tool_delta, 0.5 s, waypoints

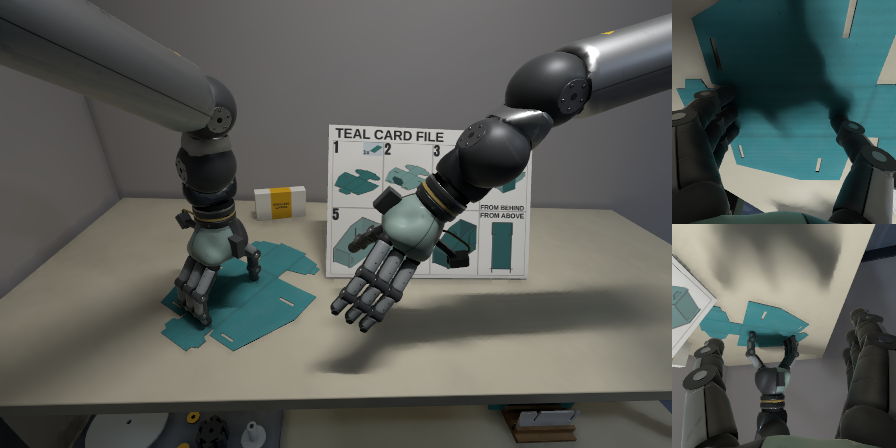R 45 291 345, -58 82 4, -7 0 -100, 126, tips 0 -75 145, 23 74 147, 0 74 147, -23 74 147. L -170 391 403, -1 100 -1, 59 1 81, 99, tips 0 60 145, 23 -57 147, 0 -57 147, -23 -58 147. Base. Camera 409, 3 52 86, 100 -6 0

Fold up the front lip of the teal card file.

R500500500t500500500r500500500 L490484505500500540498t500496501i500500500m500499500r500500500 B500500500
